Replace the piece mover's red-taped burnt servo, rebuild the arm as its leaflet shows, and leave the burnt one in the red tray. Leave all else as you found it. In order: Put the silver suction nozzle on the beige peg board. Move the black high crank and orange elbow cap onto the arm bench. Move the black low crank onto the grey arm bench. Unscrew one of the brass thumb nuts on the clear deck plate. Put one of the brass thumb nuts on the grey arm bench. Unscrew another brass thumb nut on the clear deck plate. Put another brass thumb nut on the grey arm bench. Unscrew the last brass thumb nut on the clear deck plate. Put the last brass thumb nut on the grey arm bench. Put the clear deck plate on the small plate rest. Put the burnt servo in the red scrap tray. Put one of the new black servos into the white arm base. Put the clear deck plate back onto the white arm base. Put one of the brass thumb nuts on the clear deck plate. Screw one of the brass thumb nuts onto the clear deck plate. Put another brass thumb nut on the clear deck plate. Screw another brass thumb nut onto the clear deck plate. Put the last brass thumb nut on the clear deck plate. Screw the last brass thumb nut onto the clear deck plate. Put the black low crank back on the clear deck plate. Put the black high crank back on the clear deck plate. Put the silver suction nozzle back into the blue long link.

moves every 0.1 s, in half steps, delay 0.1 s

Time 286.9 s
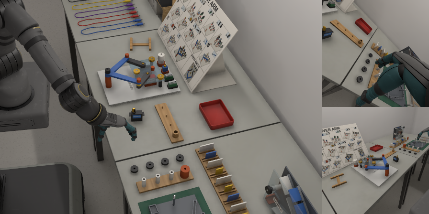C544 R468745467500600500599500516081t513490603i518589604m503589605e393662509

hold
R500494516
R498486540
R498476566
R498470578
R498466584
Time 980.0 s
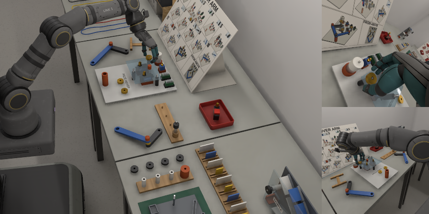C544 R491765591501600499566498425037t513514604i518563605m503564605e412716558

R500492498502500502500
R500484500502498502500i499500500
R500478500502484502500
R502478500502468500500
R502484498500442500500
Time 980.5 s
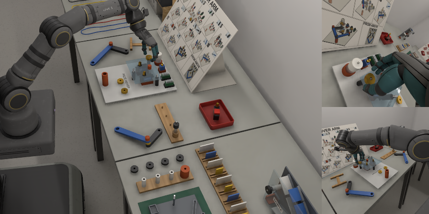C544 R491763591500600500569500428037t513515604i518564605m503564605e412715557

R500490498500422500500
R500494500500408500500
R498496500500402500500
R498498500500400500500
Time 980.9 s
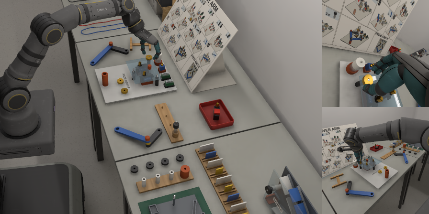C544 R492762591500600500591500460037t513515604i517564605m503564605e407708551

R498498498500400500500
R500498498502400500500
R500498498502400500500
R500498498502398500500
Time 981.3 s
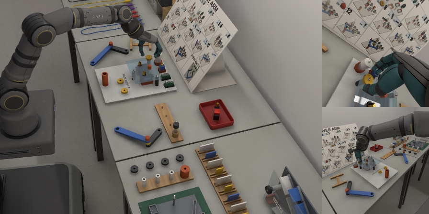C544 R491762592500600500599500512037t513515604i517564605m503564605e403702542

R500500498502398500500
R502498498502398500500
R502498500502400500500
R502496500502398500500e568544440
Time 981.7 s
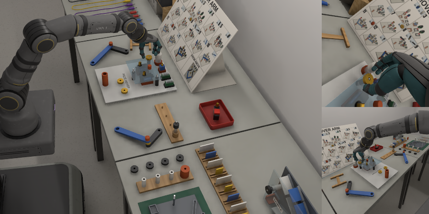C544 R491762592500600499580501561037t513515604i517564605m503564605e406702533

R502496500502398500500
R502496498504398500500
R500496496504398502500
R500498498502398502500
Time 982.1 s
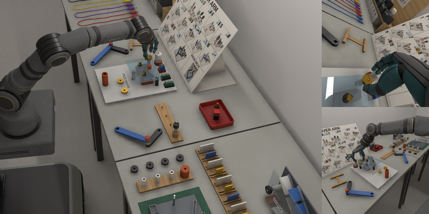C544 R491762592501600499531500595037t513515604i517564605m503564605e419712525

R500498496502400502500
R500500498500410500500
R500502496500426500500
R498510498500450500500
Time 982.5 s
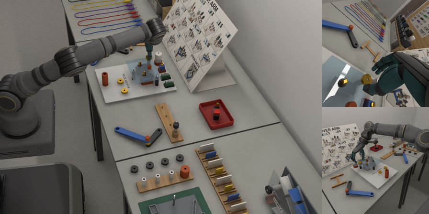C544 R491761592500600500487500599037t513515604i517564605m503564605e428723528

R498516498
R498520498
R500520498
R500516498
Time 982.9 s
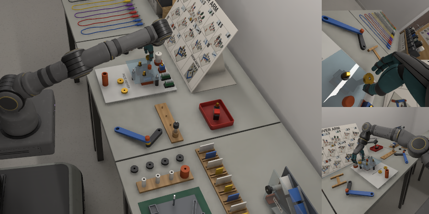C544 R491764592500600500471500596037t513515604i517564605m503564605e432730534

hold
hold
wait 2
Rt500505500i500495500m500495500
hold
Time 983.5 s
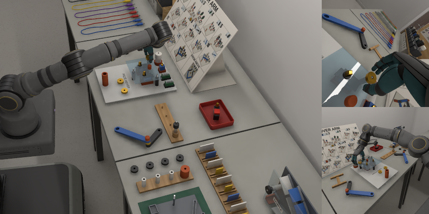C544 R491765591500600500471500596037t513515604i517564605m503564605e432730533

Rt500505500i500495500
Rt500504500i500495500m500495500
Rt500504500i500495500m500495500
Rt500501500i500495500m500495500
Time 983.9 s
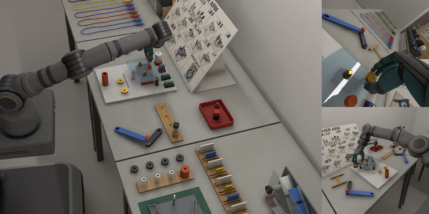C544 R491765591500600500471500596026t513520605i517558605m503559605e432730533

Rt500499500i500494500m500495500
Ri500499500m500495500
Rm500495500
Rt500504500i500496499m500499500
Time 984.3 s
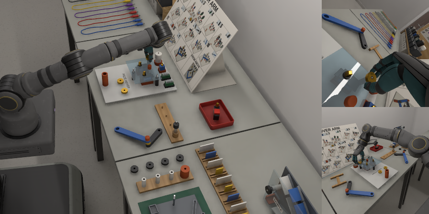C544 R491765592500600500471500596022t513519605i517555606m503552606e432730533

Rt501510498i500491498m501499499
Rt501511498m501498499
Rt501512497i500491497m501497498
Ri499490497m500496498
Rt501512497
R500498498500508500500
R500498498500522500500
R500498498500540500500t501513497
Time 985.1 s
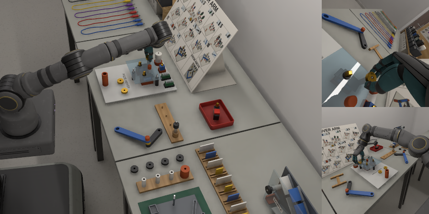C544 R491765592500600500472500596020t513521604i517554606m503553605e432730533

R500500498500556500500t501514496i500489496m500496498
R502500498500564500500t501515496i500488496m500495498
R502500498500568500500t501516496
R502498498502570500500i499488496
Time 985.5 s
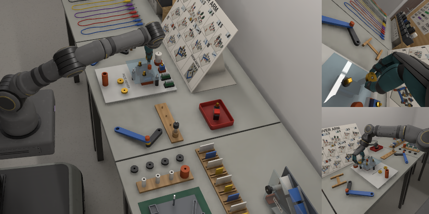C544 R491765592500600500499500600019t512522604i518553606m503552605e428722527

R502498498502570500500t503516495
R502498498502570500500
R504498498500570500500
R504498498500570500500
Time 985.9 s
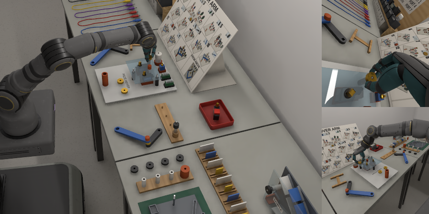C544 R491765592500600500536500593018t513522604i519553606m503552605e420713524

R504498498500570500500
R502498498500570500500
R502500498500570500500
R502498498500570498500
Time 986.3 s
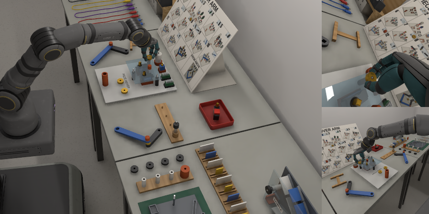C544 R491765592499600500567500574018t513521604i518553606m503551605e412706528

R502498498500570498500
R502498498500570498500
R504498498500570500500
R504498498500570500500
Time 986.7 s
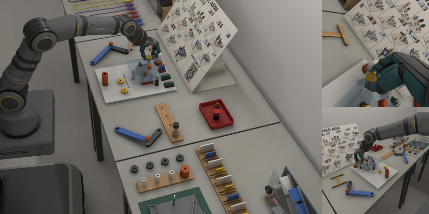C544 R491766591500600500589500545018t513521604i518553606m503551605e405702535

R504498498500572500500
R504498498500572498500
R502498498500572498500
R502498498500570498500
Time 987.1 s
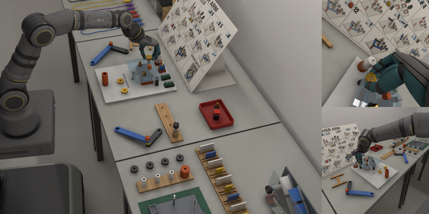C544 R491765591500600500600500509018t513521604i518552605m503551604e403702541

R502498498500570500500
R502498498500570500500
R502498498500572500500
R502498498500572500500
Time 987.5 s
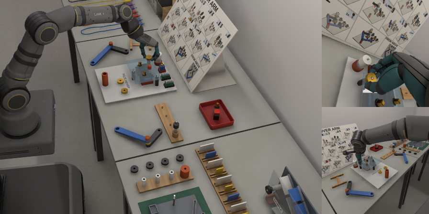C544 R492765591500600500596500473018t512521604i518551605m503551604e404705547

R500498498500572500500
R500498498500568500500
R500500496500564500500
R500500498500552500500
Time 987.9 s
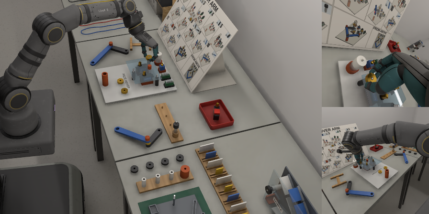C544 R492765591501600500580500440018t512521604i518551605m503551605e408710554

R500500498500534500500
R500500498500518502500t505518495m501497499
hold
hold
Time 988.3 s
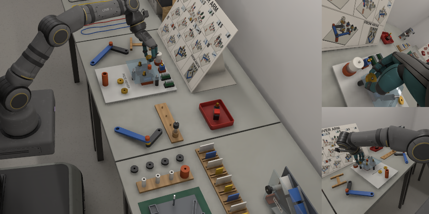C544 R492765591501600500567499426018t512521604i518551605m503552605e411715559

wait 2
Rt502510498i499494498m500498499
Rt500501500i500499500m500499500
Rt500499500i500501500m500501500
Rt500499500i500501500m500502500
Rt500498500i500502500m500503500
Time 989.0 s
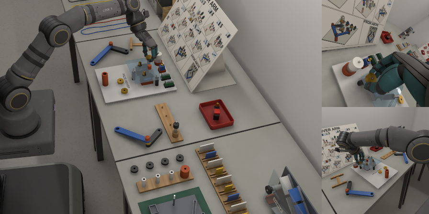C544 R492765591500600500567500426021t512519604i518553606m503552605e411716559

Rt501498500i500503500m500503500
Rt501493500i500511500m500510500
Rt501495500
Rt500498500i499507500
hold
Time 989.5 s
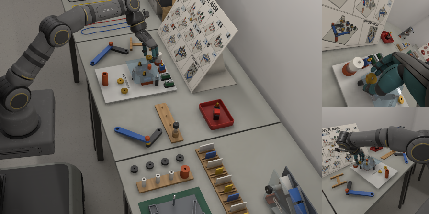C544 R492766591500600500567500426036t513514604i518563606m503562605e411716559

hold
hold
R500494498
R500488498
R498480498500492500500
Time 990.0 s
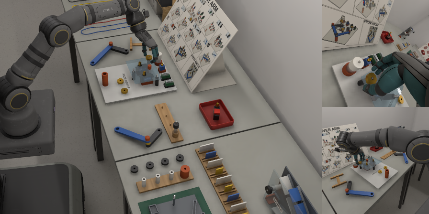C544 R492765591500600500567500426037t513514604i518564606m503563605e411716559

R498478500500478500500
R500480500500456500500e478460462
R500488500500432500500
R500492498500414500500
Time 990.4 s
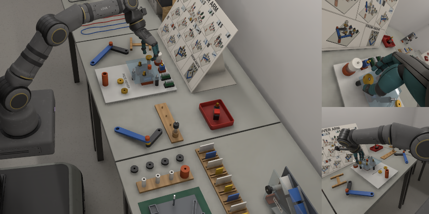C544 R491762591500600500579500438037t513515604i518564606m503563605e409711555

R500496500500404500500
R500498500502400500500
R500498500502400500500
R498498498502400498500
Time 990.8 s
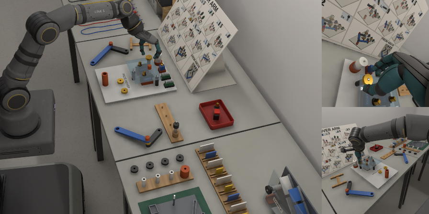C544 R491762591499600500598500479037t513515604i517564606m503563605e405705548

R498498498502400498500
R500498498502400500500
R502498498500400500500
R502498498500398500500
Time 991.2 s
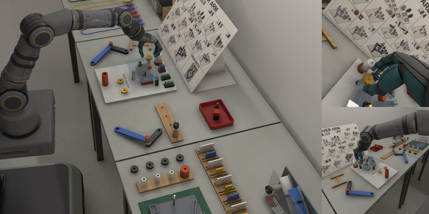C544 R491762591500600500595500531037t513515604i517564606m503563605e402701539

R502498500502398500500
R502498500502398500500
R502496500504398500500
R500496500504398500500
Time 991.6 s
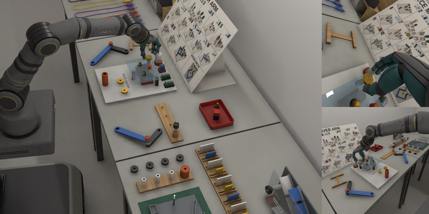C544 R491762592500600498561501579037t513515604i517564606m503563605e411705529

R500498498504398502500
R500498498502398502500
R500498498502398502500
R500500498502404502500
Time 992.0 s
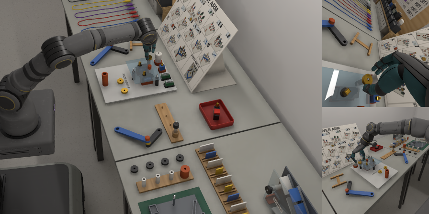C544 R491762592500600500518500598037t513515604i517564606m503563605e420712526

R500500498500418500500
R500506496500438500500
R500512496500462500500
R498518498
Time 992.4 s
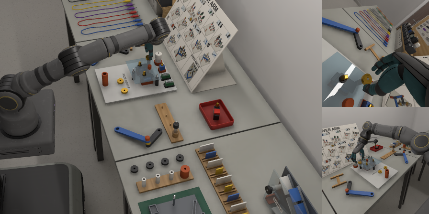C544 R491762591501600500474500596037t513515604i517564606m503564605e431728534

R498520498
R498516500
R500510500
hold
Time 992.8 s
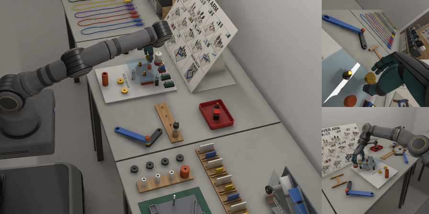C544 R491765591500600500471500596037t513515604i517564606m503564605e431729534

hold
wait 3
Rt500506500i500494500m500496500
hold
Ri500494500m500496500
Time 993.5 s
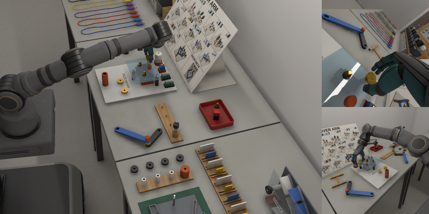C544 R491765592500600500471500596035t513515604i517563606m503563605e431729534

Rt500505500i500493500m500496500
Rt500499500i500494500m500496500
Rt500499500i500493500m500496501
Ri500498499m500496500
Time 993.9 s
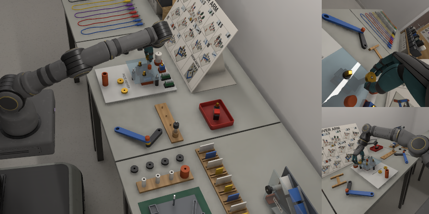C544 R491765592500600500471500596024t513520605i518555606m503558605e431729534

R500500498m500495500
Rm500494500
Rm500495500
Rt500504500i500498500m500499500
